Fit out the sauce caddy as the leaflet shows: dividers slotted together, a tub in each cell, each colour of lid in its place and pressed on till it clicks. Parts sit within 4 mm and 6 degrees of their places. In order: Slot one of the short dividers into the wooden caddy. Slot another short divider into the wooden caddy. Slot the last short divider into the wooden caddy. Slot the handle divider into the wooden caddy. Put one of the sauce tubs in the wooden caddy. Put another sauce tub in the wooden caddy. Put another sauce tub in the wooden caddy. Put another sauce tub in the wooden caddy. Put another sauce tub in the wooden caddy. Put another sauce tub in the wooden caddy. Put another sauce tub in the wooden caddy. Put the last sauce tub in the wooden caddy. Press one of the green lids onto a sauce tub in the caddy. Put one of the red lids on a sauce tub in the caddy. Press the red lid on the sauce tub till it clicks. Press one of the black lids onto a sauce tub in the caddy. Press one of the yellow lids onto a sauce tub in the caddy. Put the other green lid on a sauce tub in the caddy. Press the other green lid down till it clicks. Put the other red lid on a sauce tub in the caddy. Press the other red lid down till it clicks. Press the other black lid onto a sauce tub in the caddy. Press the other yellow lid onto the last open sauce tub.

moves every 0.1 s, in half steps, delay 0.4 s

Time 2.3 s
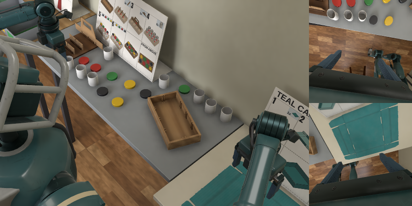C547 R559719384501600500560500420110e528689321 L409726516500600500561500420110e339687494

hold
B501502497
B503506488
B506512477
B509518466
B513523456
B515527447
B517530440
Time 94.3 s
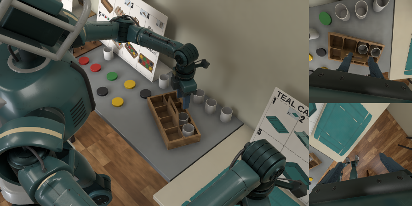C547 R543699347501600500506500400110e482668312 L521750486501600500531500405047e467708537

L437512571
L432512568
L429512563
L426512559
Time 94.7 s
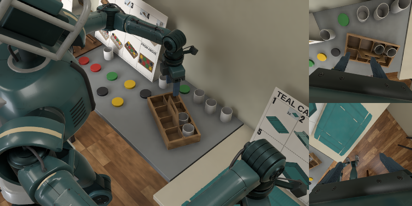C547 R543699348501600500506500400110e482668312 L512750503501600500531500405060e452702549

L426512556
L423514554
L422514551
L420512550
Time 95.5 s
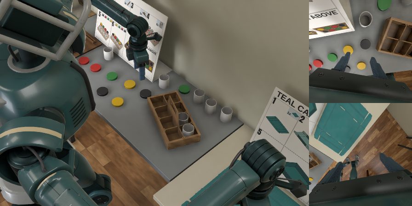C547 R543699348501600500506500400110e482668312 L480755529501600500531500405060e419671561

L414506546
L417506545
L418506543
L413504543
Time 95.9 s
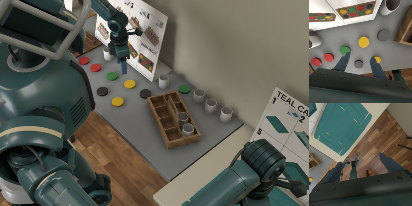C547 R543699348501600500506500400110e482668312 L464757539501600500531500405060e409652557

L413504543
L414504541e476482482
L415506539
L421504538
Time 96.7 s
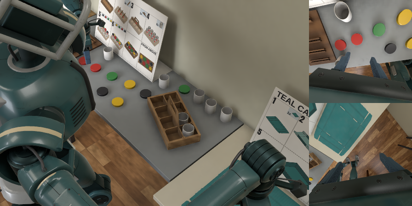C547 R543699348501600500506500400110e482668312 L427759557501600500531500405060e398636547

L464512517
L478514512
L487514508
L495508504
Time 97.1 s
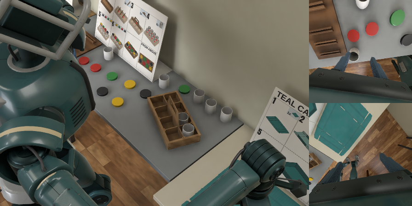C547 R543699348501600500506500400110e482668312 L410761565501600500531500405060e388638544

hold
hold
L500506500
L499512502
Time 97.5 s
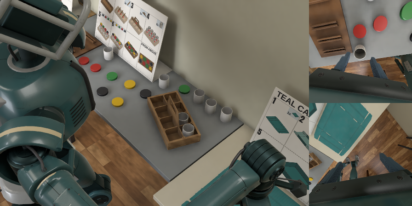C547 R543699348501600500506500400110e482668312 L404764568500600500531500405060e385641543

L499518502
L499522502
L499526502
L499524502
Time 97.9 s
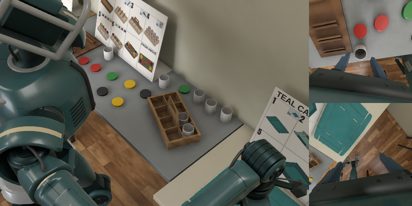C547 R543699348501600500506500400110e482668312 L404764568500600500531500405060e385641544

L500520500
L500516500
L500508500
hold
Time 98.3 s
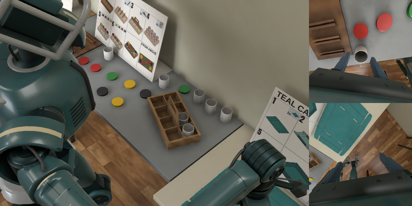C547 R543699348501600500506500400110e482668312 L404770569500600500531500405060e387645546

hold
hold
L500500500501500503477
hold
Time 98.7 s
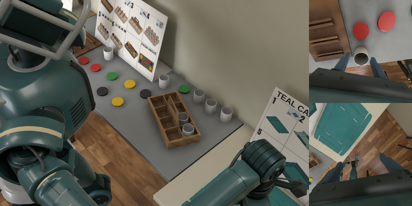C547 R543699348501600500506500400110e482668312 L404772568500600500531500405060e388647548

L500500500500500500500
hold
hold
hold
hold
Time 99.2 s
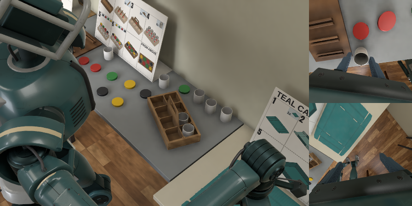C547 R543699348501600500506500400110e482668312 L404772568499600500531500405052e389647549

hold
L500490500
L500478500
L498466499
L501456498
L504446498
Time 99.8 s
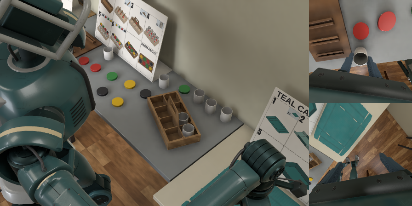C547 R543699348501600500506500400110e482668312 L404772569500600500531500405040e389647549

L513440492
L538452480
L565470469
L579486462
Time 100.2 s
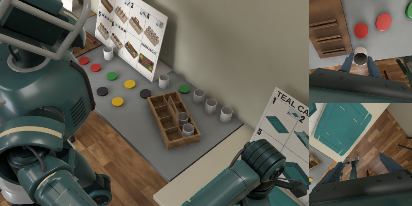C547 R543699348501600500506500400110e482668312 L404765569499600500531501405040e386642545

L584492458
L585496456
L585498456
L584498458
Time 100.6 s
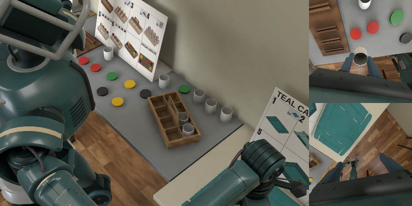C547 R543699347501600500506500400110e482668312 L409756566499600501531501405040e388634541

L581496458
L582494457
L584494458
L586492459
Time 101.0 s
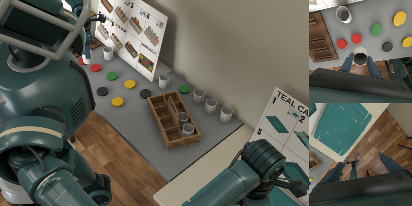C547 R543699348501600500506500400110e482668312 L430754555499600500531501405040e401631545

L582492461
L583492462
L585490463
L585490463
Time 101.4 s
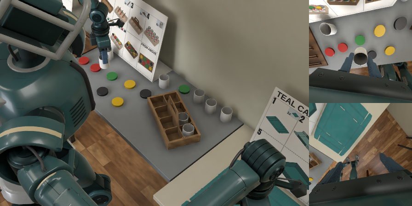C547 R543699348501600500506500400110e482668312 L448753546499600500531501405040e407636550

L584490465
L584488465
L586486466
L589484468
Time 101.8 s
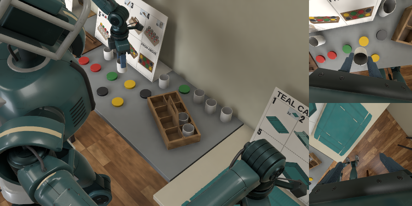C547 R543699348501600500506500400110e482668312 L467750538499600500531501405040e413648556

L587484467
L585486463501502498500
L582486457
L569486440
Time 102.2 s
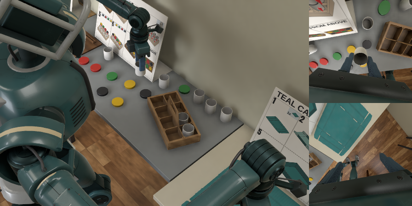C547 R543699348501600500506500400110e482668312 L486748530499600500531500405040e421671561

L555488429500500500500e582540461
L544490421e576516467
L537492416e570504468
L532504420e560502465
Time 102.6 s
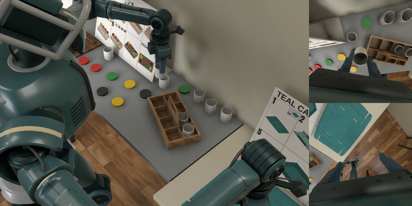C547 R543699348501600500506500400110e482668312 L504744523500600500531500405040e437699555

L527520431
L515542460
L505558486
L498558499
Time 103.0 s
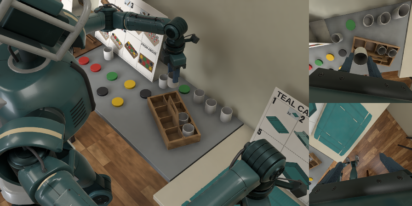C547 R543699348501600500506500400110e482669312 L515742506500600500531501405040e454704547

L498550499
L498538499
L498526499
L500512500
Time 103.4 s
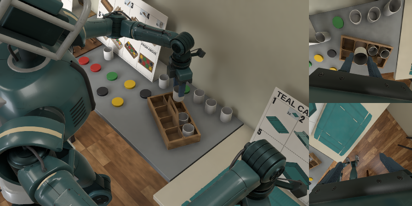C547 R543699348501600500506500400110e482668312 L519750496500600500531500405040e460708541

L500504500
hold
hold
hold
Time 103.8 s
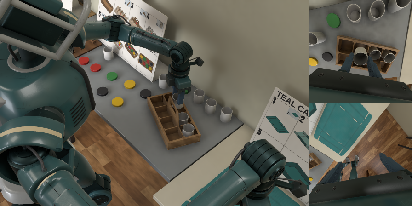C547 R543699348501600500506500400110e482668312 L518759496500600500531500405040e458711541

L500502500
L500506500
L500508500
L500510500
L499510502
L499510502
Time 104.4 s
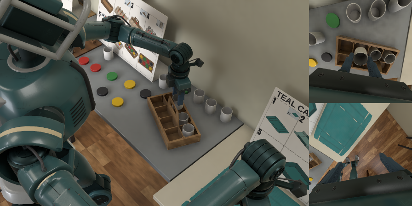C547 R543699348501600500506500400110e482668312 L518760496500600500531500405040e458711541

L500510500
L500512500
L500512500
L500512500
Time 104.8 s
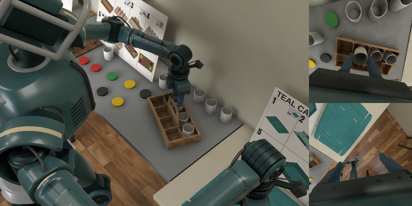C547 R543699348501600500506500400110e482668312 L518761496500600500531500405040e458712541

L500510500
L500510500
L500510500
L499512497
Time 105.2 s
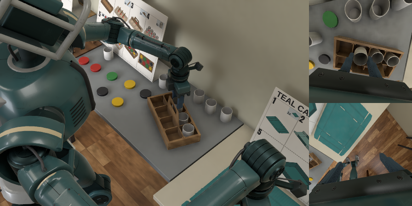C547 R543699348501600500506500400110e482668312 L518764496500600500531500405040e457713540

L501510498
L500510500
L500510500
L500512500
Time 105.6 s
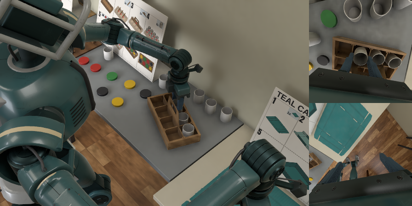C547 R543699348501600500506500400110e482668312 L518766496500600500531500405040e457713540

L500512500
L500510500
L500510500
L500508500
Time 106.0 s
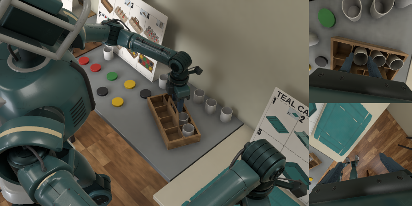C547 R543699348501600500506500400110e482668312 L518769496500600500531500405040e457714539

L500500500
hold
hold
hold
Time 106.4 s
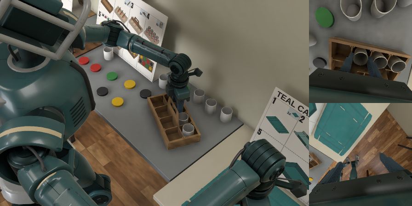C547 R543699348501600500506500400110e482668312 L518771496500600500531500405040e457715539

hold
hold
L500500500500500500514
L500500500500500500506
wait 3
L500492500
L500482500
